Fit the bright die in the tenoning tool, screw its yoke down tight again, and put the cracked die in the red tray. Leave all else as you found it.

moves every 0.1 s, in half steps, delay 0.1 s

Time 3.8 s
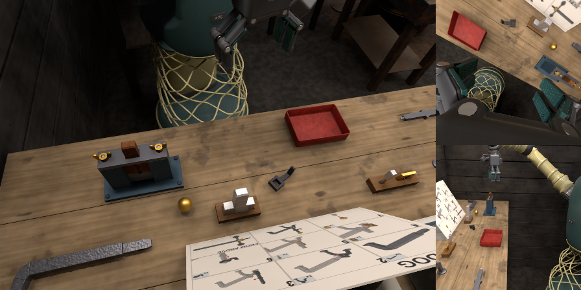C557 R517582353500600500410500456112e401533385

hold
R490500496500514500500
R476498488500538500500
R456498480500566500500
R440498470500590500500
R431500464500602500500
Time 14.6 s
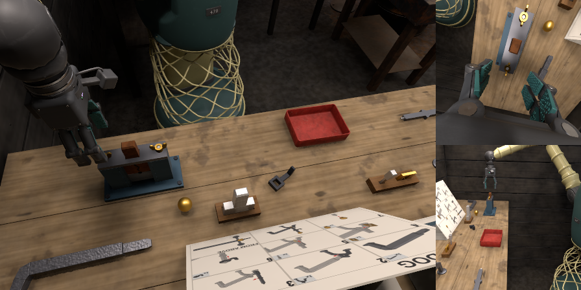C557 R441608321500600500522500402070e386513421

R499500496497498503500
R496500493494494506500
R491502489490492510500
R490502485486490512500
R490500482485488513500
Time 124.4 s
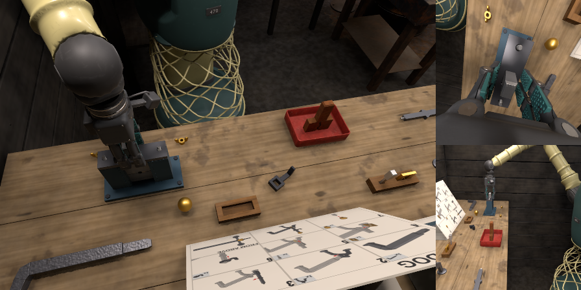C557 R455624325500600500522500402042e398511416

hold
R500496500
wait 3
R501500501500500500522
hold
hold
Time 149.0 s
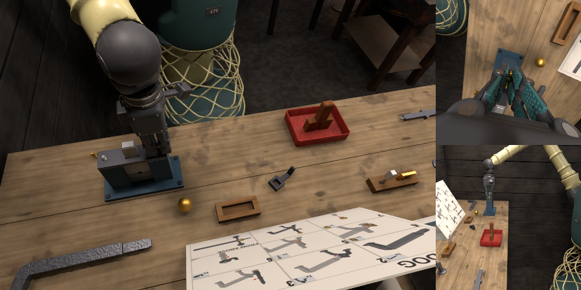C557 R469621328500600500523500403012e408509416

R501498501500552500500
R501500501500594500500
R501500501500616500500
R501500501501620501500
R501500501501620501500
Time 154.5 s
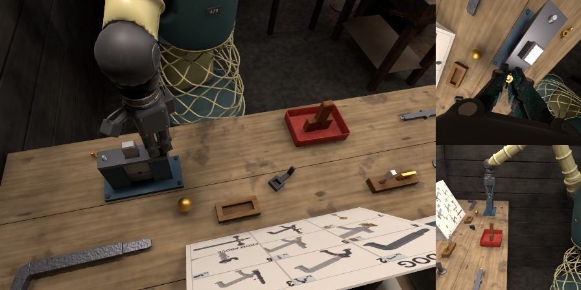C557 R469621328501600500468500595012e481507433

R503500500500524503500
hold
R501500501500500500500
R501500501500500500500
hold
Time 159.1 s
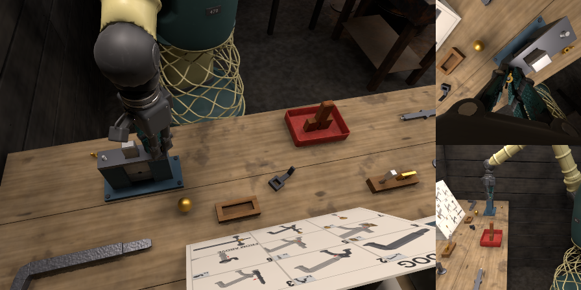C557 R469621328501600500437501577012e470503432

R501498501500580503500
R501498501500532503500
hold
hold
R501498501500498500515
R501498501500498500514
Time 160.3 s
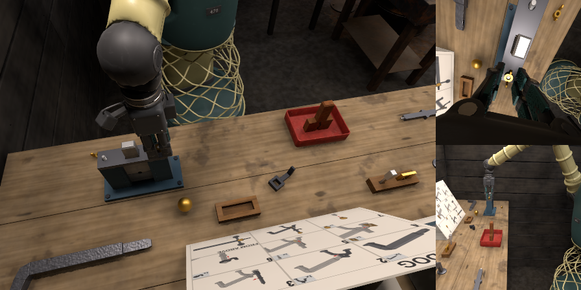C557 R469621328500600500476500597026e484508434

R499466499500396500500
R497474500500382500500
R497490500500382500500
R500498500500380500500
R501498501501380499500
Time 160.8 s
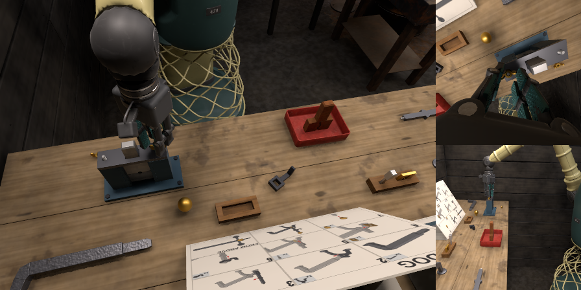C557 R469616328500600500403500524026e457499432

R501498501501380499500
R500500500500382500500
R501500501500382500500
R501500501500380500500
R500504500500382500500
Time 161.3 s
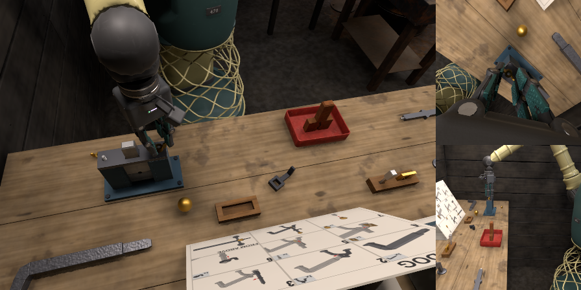C557 R469616328500600500437500423026e428500425

R500512500501382499500
R501526501501382499500
R500532500500400500500
R500520500499446499500
R501502501499484499474
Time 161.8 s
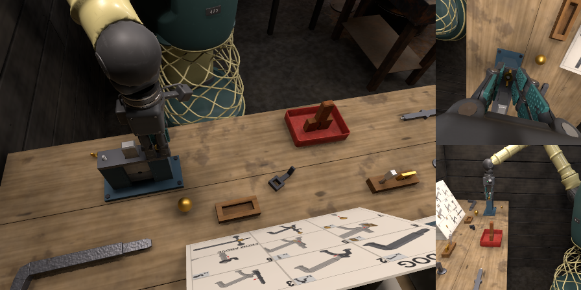C557 R469622327500600500522500402026e408509416

hold
hold
hold
R501502501500518500500
R501502501500558500500
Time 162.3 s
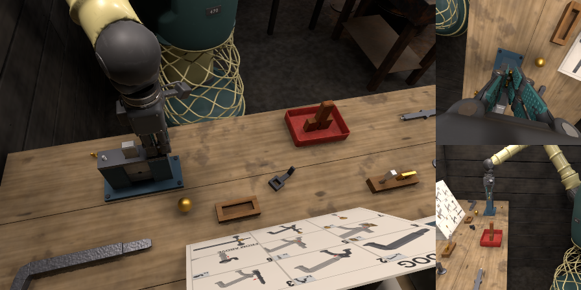C557 R469621328500600500517500402012e409508416

R501502501501594501500
R501502501501608501500
R501502501501608501500
R501502501501610501500
R501502501500610503500
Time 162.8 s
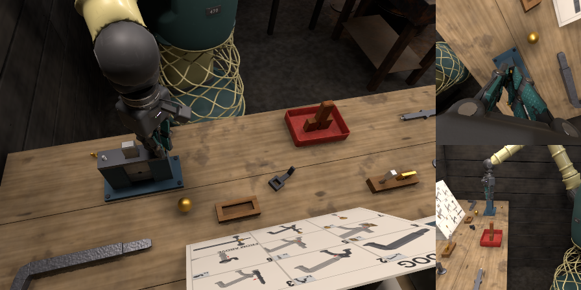C557 R469621328501600500430501428012e430501423

R501502501500610503500
R501502501500610503500
R501502501501608501500
R501502501501608501500
R501502501500610503500
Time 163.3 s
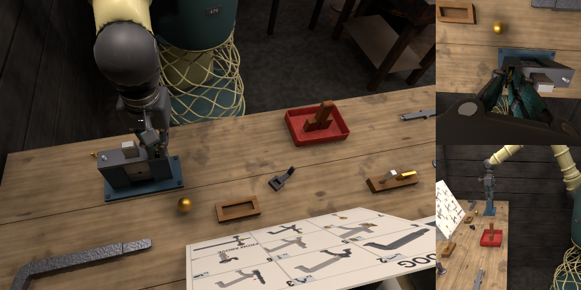C557 R469621328501600500402501522012e456500429

R503502500500610503500
R503502500500608503500
R501502501501608501500
R501502501500608500500
R501502501499606501500
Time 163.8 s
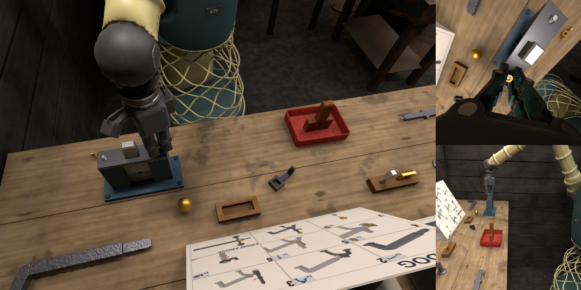C557 R469621328501600500458500591012e477505433

R501502501500600503500e562528505
R501502501501590501500e527514501
R501502501500578500500e503502500
R501502501500564500500e490496499
R501502501500550500500e491496497
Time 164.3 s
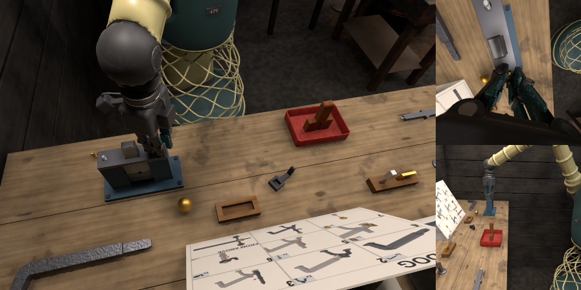C557 R469621328499600500543501590012e488510434

R501502501501538499500
R501502501501528499500e501502499
R503502503500518500500e494498500
hold
hold
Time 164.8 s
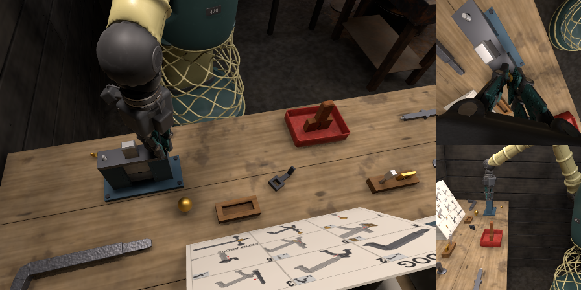C557 R469621328500600500560500580011e487509434

R501500501500500500500
hold
hold
hold
R500500500500500500500
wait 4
R501500501500502500517
hold
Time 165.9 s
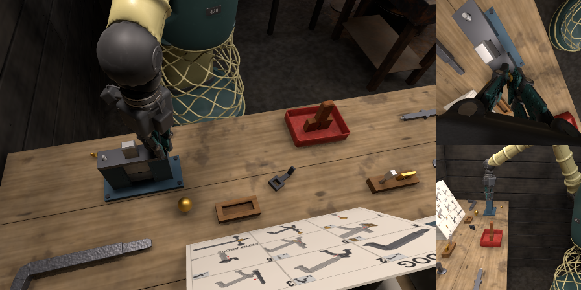C557 R469621328499600500559501581011e487509434

hold
R500498500500500500500
R500488500500502500500
R500470500500506500500
R500446500500498500512
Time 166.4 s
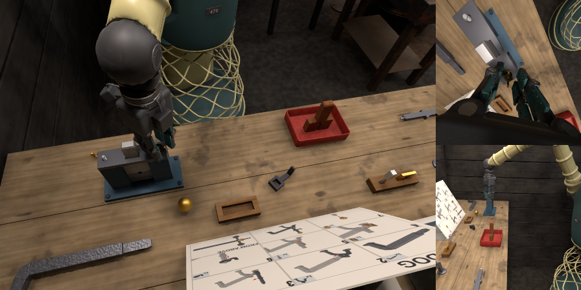C557 R469620328500600500560500580028e487509434

R500422500500484500500
R483424506500474500500
R451448516500468500500
R421480524501468499500
R403500526501468499500
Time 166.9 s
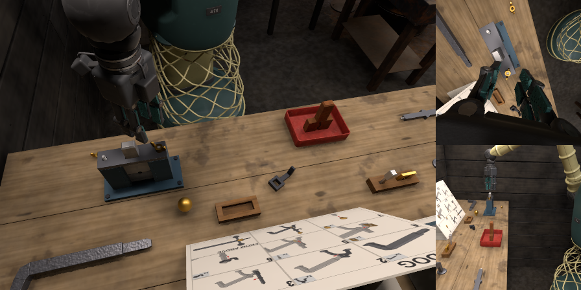C557 R462604330500600499544501590040e480502440

R401514527500468500500
R407526530500468500500
R411538528501468501500
R417550523500466503500
R425562520500466503500
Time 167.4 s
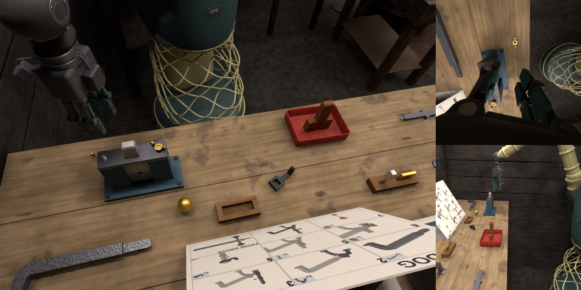C557 R437610337500600500515500599040e459495441

R438574518500468500500
R454584514500470500500
R472588509499472501500
R489578506499474501500e458516463
R496558504500480500500
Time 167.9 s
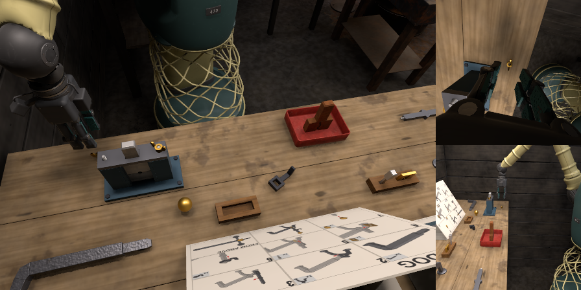C557 R424634340500600500483500599040e440497430

R496538504500488500500
R500516503
hold
hold
hold
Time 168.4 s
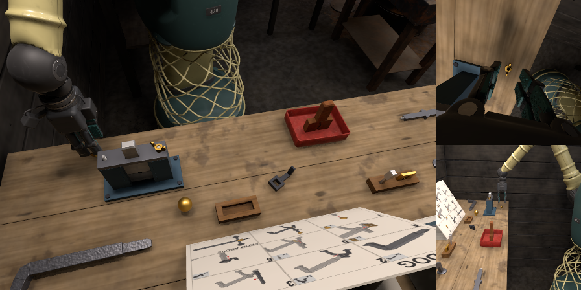C557 R423639341500600500478500598040e437499427

R499522499500502500494
R500544497500504500500
R500550497
R503540500
R503530503
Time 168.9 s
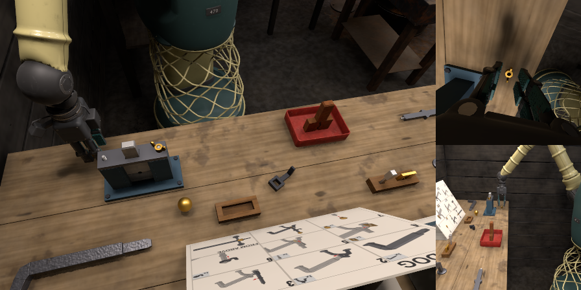C557 R423648340500600500480500598034e437502421

R501524504
R500514500
R500504500
hold
R501498501500500500466
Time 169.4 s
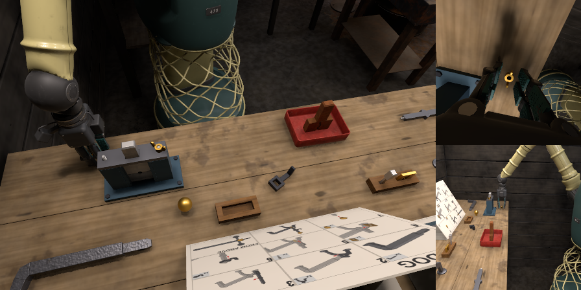C557 R423652340500600500480500598034e437504419

hold
hold
hold
hold
hold
R499478501500488500500
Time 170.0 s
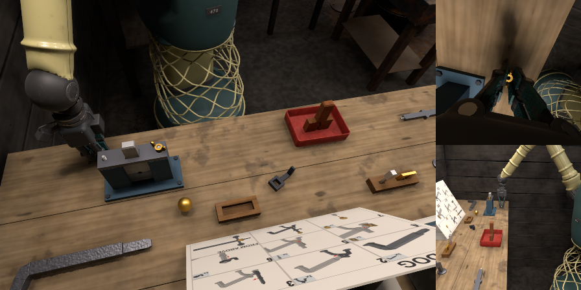C557 R423652340500600500480500598012e437504419

R499454504500472500500
R501426501500446500500
R506408497500426500500
R507398490500414500500e423472559
R511398486500410500500e415480554
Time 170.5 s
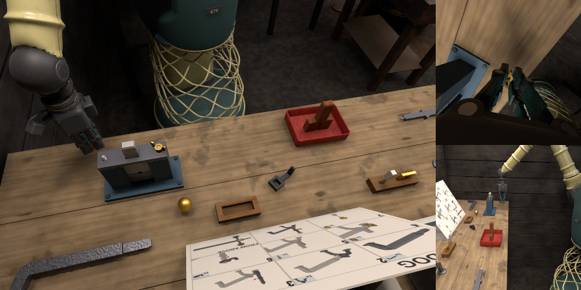C557 R424637340500600500446500584012e429498429

R519400480500408500500e419490541
R526402473501408501500e424500527
R538412461501410501500e429512504
R546428450500410500500
R555450437500408500500
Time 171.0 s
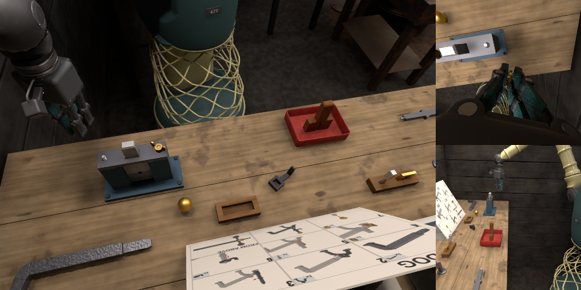C557 R431609333500600500400500506012e405497436

R561476434500410500500
R543526453501414499500
R518568478500422497500
R503572494497444497500
R501548499499468499500e470526476
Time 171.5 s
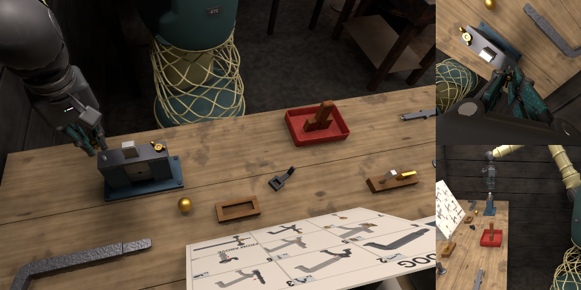C557 R441611321500600501422500438012e397507423

R504522501500486500500
hold
hold
hold
R501504501
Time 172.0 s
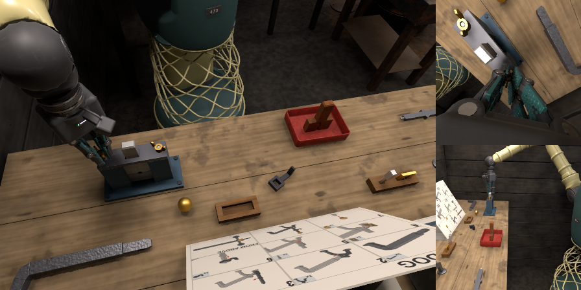C557 R441617321500600500432500427012e393510420

R500508503
R500512503
R501512501
hold
hold
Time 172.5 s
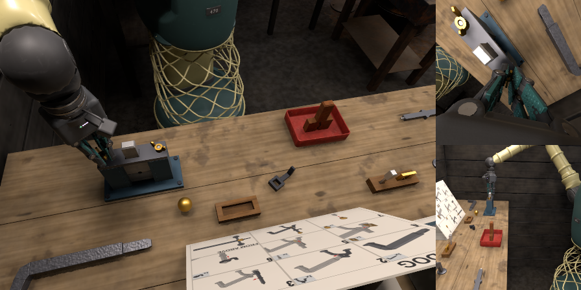C557 R441620321500600500432500427012e393511419

hold
R500500500500550500500
R499500501500600500500
R501502501500620503500e598462514
R501502501500620503500
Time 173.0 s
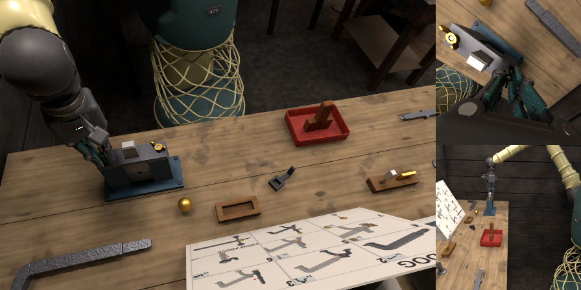C557 R441620321501600500410501456012e401507421

R500502503501620501500
R500502503501622501500
R500502503501622501500
R500502503501620501500
R500502503503622503500e616502501
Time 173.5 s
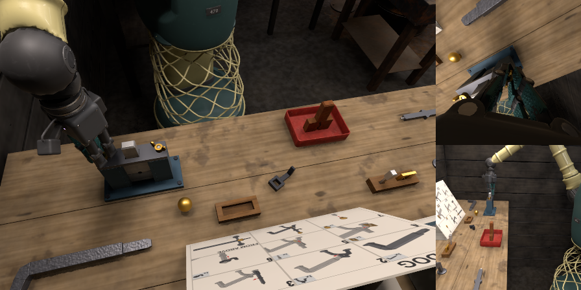C557 R441620321501600499429501570012e435500425

R499502501503620503500
R499502501501620501500
R500502503501622501500
R500502503501622501500
R500502503501612504500
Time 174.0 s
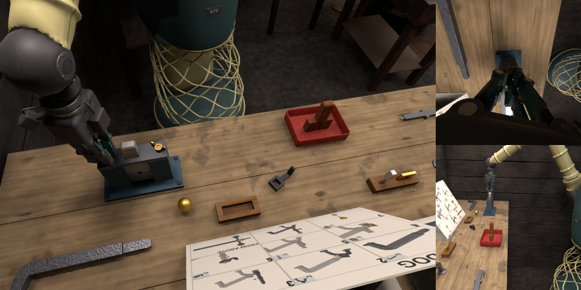C557 R441620321501600500521500598012e457503425

R500502503501572504500
R500502503501526501514
hold
hold
hold
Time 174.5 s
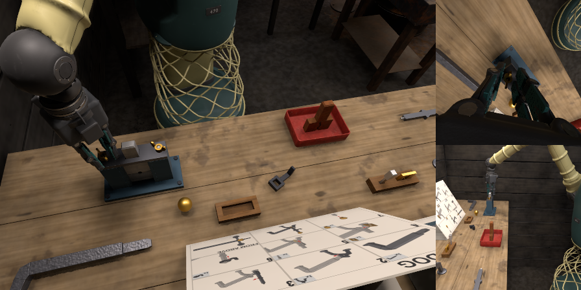C557 R440620322500600500568500573026e472508424

R503496500500492500500
R500482500500452500500e456478511
R499468501500406500500e418464518
R496470501500384500500e400464517
R500484500500380500500e394472509
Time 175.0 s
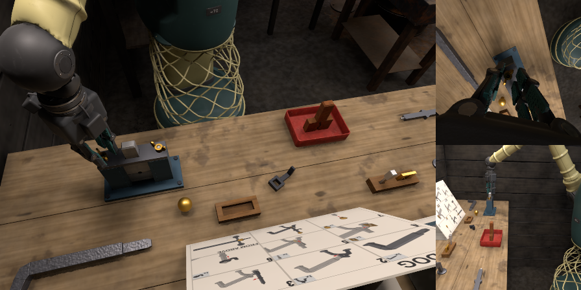C557 R441617322500600500538500592026e463504426

R503496497500382500500e391480503
R501498499500382500500
R500498500500380500500
R500498500500382500500
R500498500501382499500
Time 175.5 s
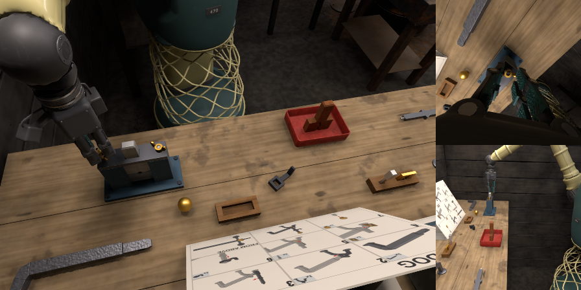C557 R441615321499600500425500566026e429499426

R500500503501380499500e384518491
R500502500500380500500
R500508500500382500500
R501522499500382500500
R500534500501390499500e405550472
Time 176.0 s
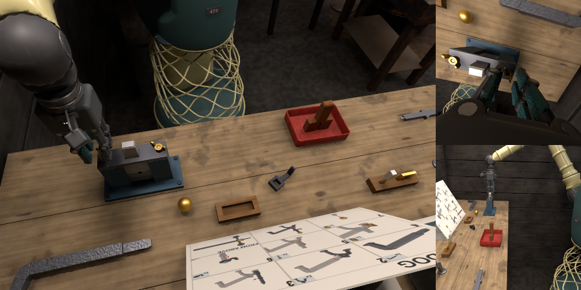C557 R441616321500600500408500462026e401506422

R500526500501430499500
R500508500499474499474
R504496501
R504496504500502500500
hold
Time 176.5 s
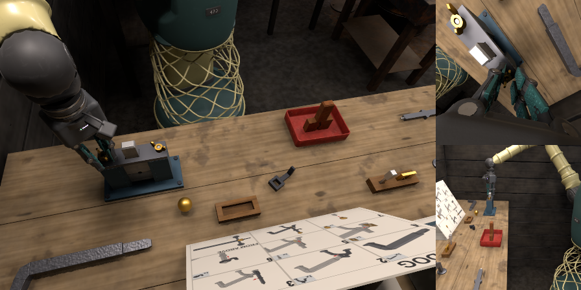C557 R441620321500600500432500427012e393511419

R499498499500510500500
R499498499500550500500
R500498500500594500500
R500498500499618501500e598460514
R500498500500622503500
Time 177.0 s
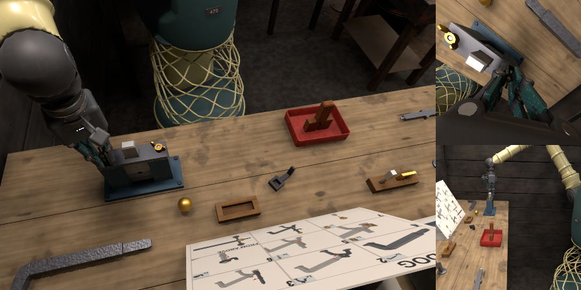C557 R441620321501600500406501466012e406505421

R500500500500620503500
R500500500500620503500
R500498500501620501500e612488508
R500498500501620501500
R500498500500620503500
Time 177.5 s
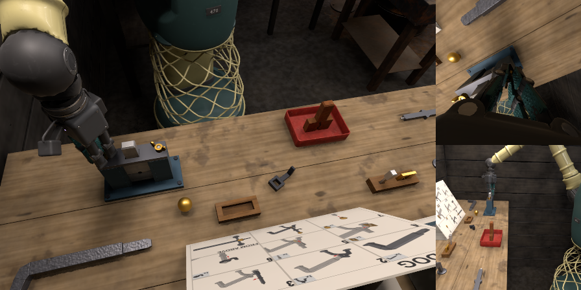C557 R441621321501600500421501562012e429501424

R500498500500620503500e613506501
R500498500501620501500
R500500500501620501500
R500500500500620503500
R500498500500610503500
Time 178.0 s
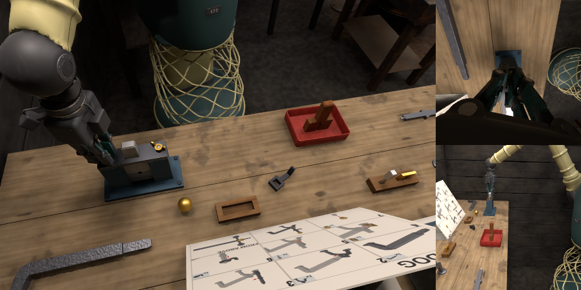C557 R441621321501600500522500598012e458503425

R500498500501568501500
R500498500500526503500
hold
hold
R500498500500498500514
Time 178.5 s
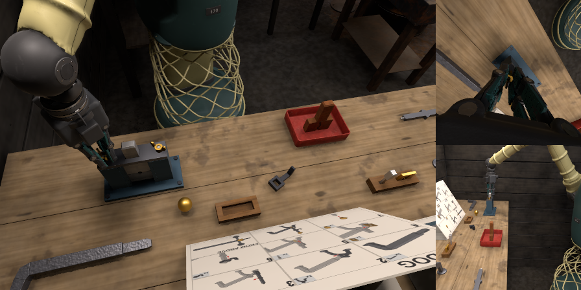C557 R441621321500600500569500572012e472508424

hold
hold
hold
R501498501501492501500
R501482501501450501500
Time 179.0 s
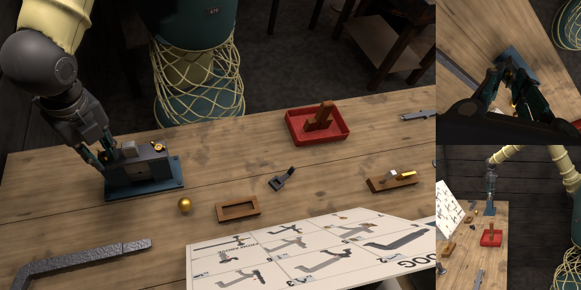C557 R441620321500600500569500573026e472508424

R500466500500404500500
R497470500499384499500e393460519
R499486501500382500500e387470510
R501496501500382500500
R501498501501380499500
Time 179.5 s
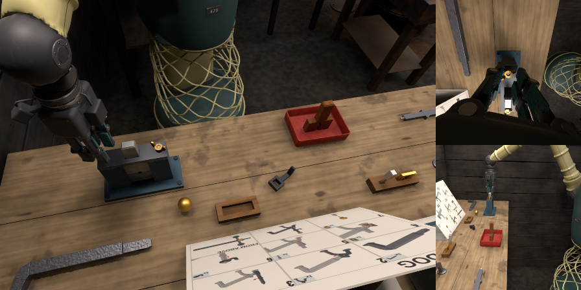C557 R441615321499600500494500600026e452501427

R501498501501380499500
R501500499500382500500
R501500499500382500500
R500500503500382500500e387518491
R500500500500380500500
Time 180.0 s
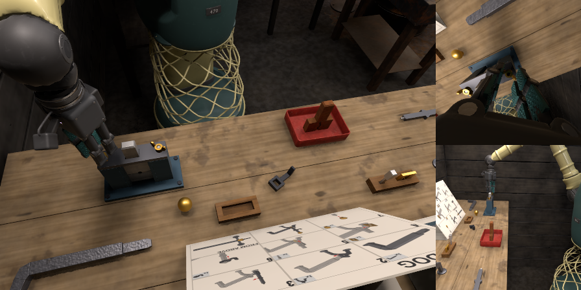C557 R441615321500600500408500538026e423500425

R500508500500380500500
R503522500501382499500
R501532501501390499500
R500524500500432500500
R501508501500476500474
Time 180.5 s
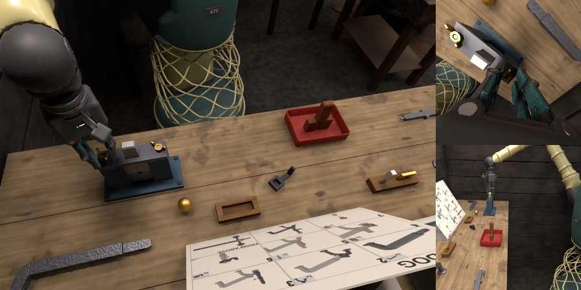C557 R441620321500600500429500430026e395510419

hold
hold
hold
R501498501499510499500
R501498501499550499500e530484507
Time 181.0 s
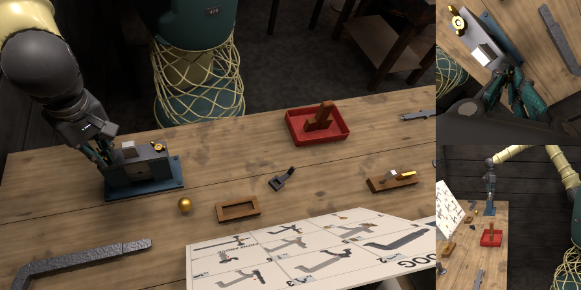C557 R441621321500600500431500428012e395510419

R501498501500594500500
R500498500501616501500
R500498500501620501500e602468512
R500498500501620501500
R500498500500620503500
